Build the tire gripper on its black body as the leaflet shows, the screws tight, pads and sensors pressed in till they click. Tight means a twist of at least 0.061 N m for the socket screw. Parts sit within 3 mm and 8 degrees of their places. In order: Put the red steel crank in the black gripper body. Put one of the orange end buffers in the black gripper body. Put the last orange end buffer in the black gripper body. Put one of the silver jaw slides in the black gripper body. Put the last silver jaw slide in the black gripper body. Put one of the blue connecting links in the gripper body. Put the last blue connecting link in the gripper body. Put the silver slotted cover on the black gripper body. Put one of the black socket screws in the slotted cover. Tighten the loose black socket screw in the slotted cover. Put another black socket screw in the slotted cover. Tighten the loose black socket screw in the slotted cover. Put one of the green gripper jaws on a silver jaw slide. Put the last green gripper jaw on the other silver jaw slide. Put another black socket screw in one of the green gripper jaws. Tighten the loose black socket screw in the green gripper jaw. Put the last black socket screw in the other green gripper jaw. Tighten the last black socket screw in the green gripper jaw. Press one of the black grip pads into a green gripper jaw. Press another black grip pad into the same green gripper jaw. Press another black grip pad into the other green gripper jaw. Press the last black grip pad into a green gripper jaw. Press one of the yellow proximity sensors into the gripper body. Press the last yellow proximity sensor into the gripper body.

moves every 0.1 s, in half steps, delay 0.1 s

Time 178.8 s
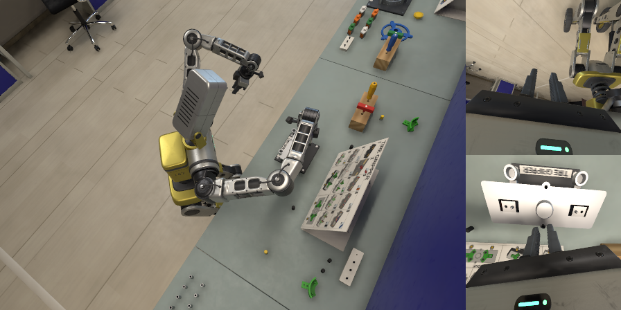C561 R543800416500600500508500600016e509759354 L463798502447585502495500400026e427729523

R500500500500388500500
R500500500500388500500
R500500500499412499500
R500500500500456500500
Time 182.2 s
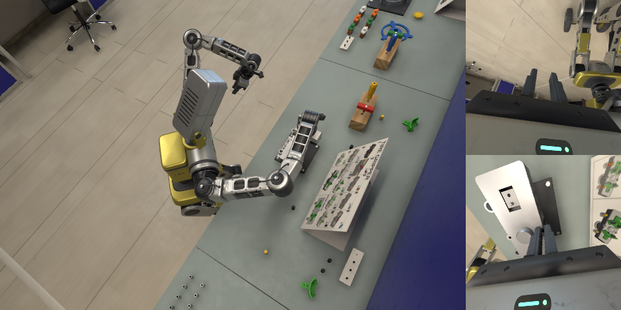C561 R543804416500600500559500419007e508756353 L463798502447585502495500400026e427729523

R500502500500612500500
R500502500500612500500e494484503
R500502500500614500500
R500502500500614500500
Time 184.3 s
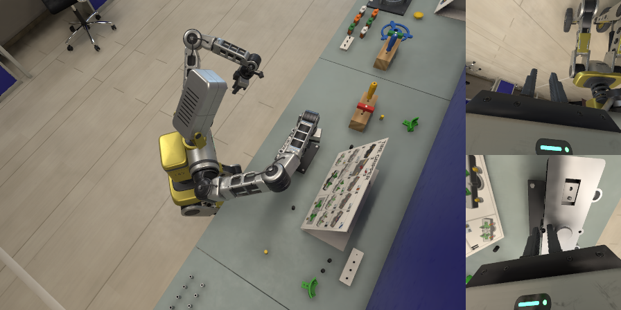C561 R543805416500600500404500529016e505747355 L463798502447585502495500400026e427729523

R500470500500474500500
R500484500500430500500
R501498499500398500500
R500500500500388500500
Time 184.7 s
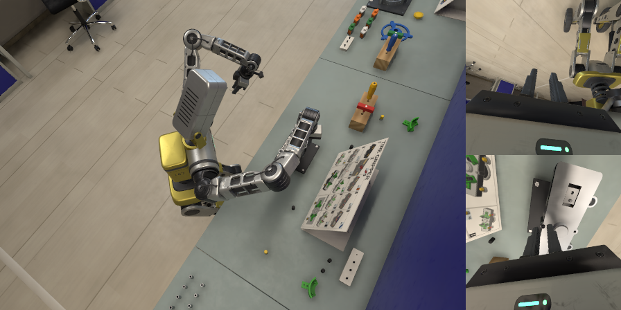C561 R543800416500600500400500496016e505747355 L463798502448585502495500400026e427729523

R500500500499386499500
R500500500499386499500
R500502500499386501500
R500500500499388501500
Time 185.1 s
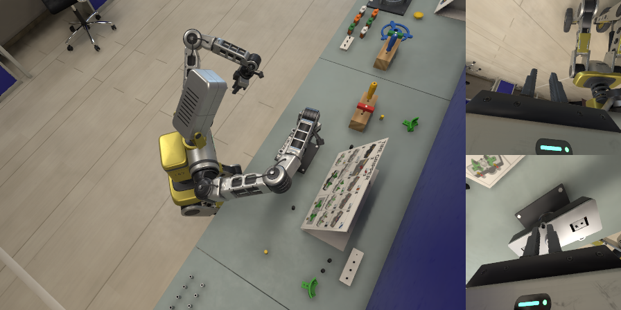C561 R543800416500600500436500423016e507751354 L463798502448585502495500400026e427729523

R501500501500388500500
R500500500500386500500
R500500500500386500500
R500500500500386500500e501504499
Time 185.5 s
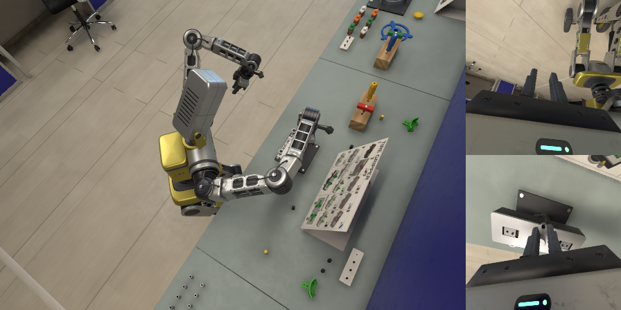C561 R543800416500600500514500401016e508754354 L463798502447585502495500400026e427729523

R500502500500386500500
R500500500500386500500
R500500500500388500500
R500500500500388500500
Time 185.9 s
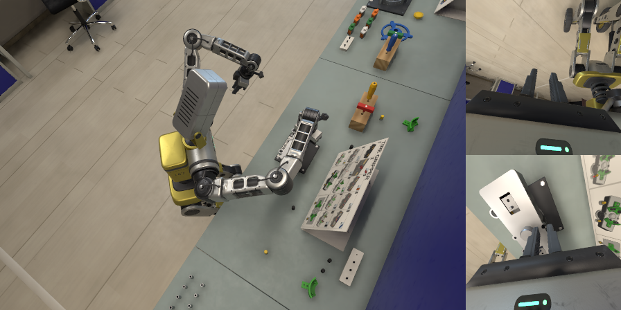C561 R543800416500600500583500445016e508755354 L463798502447585502495500400026e427729523

R500500500500386500500
R500500500500386500500
R500500500500386500500
R500500500500386500500
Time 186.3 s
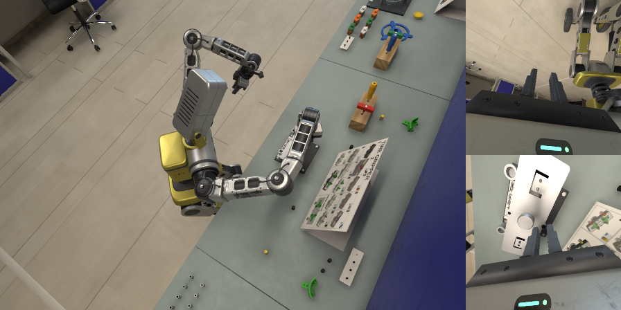C561 R543800416500600500597500525016e509758354 L463798502447585502495500400026e427729523

R500500500499388501500
R500500500499388499500
R500500500500386500500
R500500500499386501500
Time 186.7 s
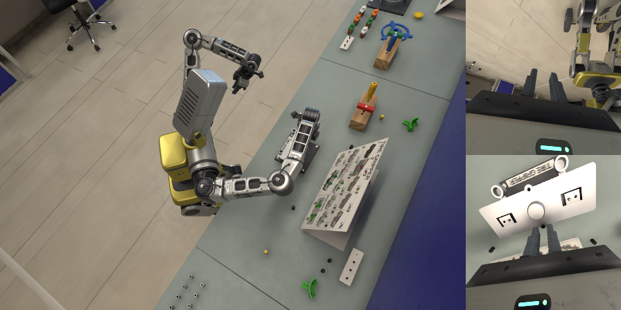C561 R543800416501600500547500588016e509760354 L463798502447585502495500400026e427729523

R500500500500386500500e501498504
R500500500500386500500
R500500500500388500500
R500500500500388500500
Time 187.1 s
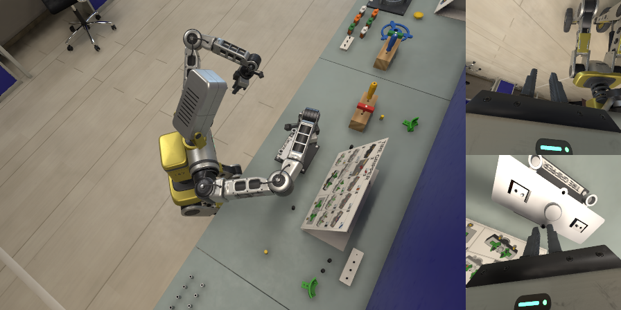C561 R543800416500600500456500590016e509760354 L463798502448585502495500400026e426729523

R500500500499412499500
R500500500499456499500
R500508500500488500500
R500522500
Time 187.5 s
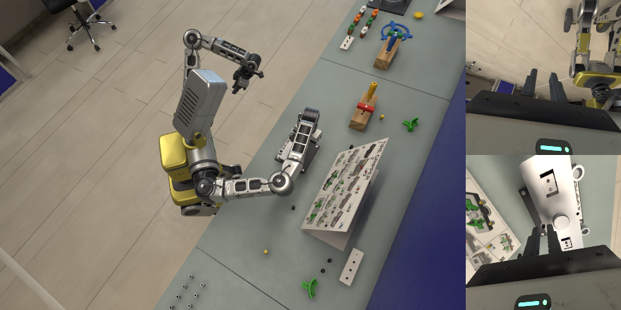C561 R543800416501600500424501565016e510761354 L463798502448585502495500400026e426729523

R500526500
R500518500500500500500
R500508500
hold
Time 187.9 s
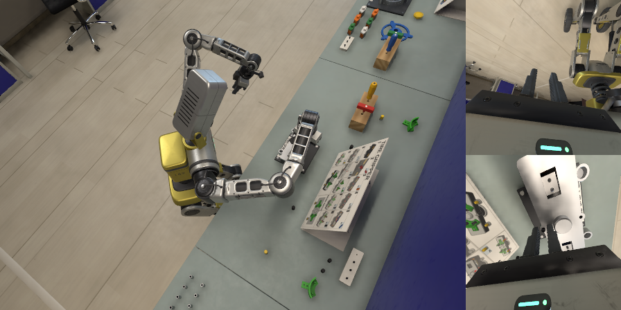C561 R543805416501600500424500565016e510763353 L463798502447585502495500400026e426729523

hold
R500500500500500500484
hold
hold
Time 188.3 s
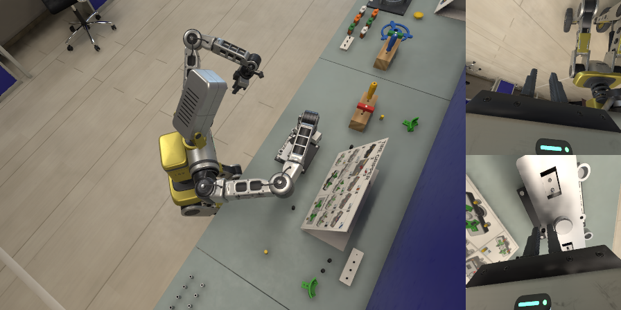C561 R543805416501600500424500565007e510763353 L463798502447585502495500400026e426729523

hold
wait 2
R500500500500546500500
R500500500500594500500
R500500500500612500500
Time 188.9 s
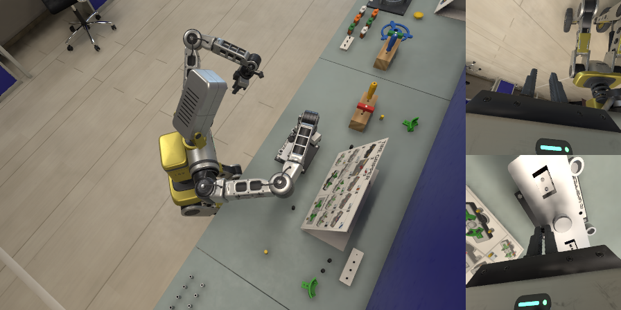C561 R543805416500600500450500586007e510763353 L463798502447585502495500400026e427729523

R500500500500612500500
R500500500500614500500
R500500500501614499500
R500500500501614499500e497488497
